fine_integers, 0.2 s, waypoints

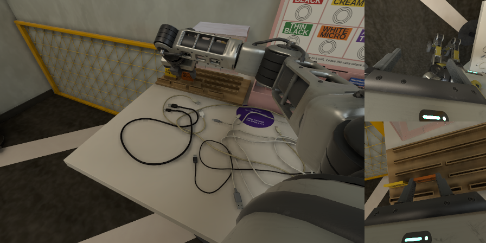R 569 -463 52, 27 -58 -77, -91 -42 0, 49. L 234 330 412, 0 0 -100, 0 -100 0, 110. Base. Head -40 42. Camera 104 -54 364, 57 -48 -67, -64 -77 0
56866,-46333,5197,22350,-14290,8116,4873,23355,32980,41198,31394,23,36,11000,0,0,0,-6956,7328

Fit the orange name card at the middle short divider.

56865,-46334,7098,22366,-14294,8123,3879,23350,32981,41202,31393,17,33,11000,-8,5,0,-6947,7324
